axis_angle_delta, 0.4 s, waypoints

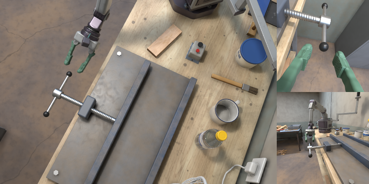R 575 172 960, 69 53 -49, 63 -78 5, 41. Camera 532 578 1949, -14 -22 -96, -94 34 6

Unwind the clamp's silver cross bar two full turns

position: 3.2 2.1 -1.9; rotation: -0.39 0.62 -0.68 0.1
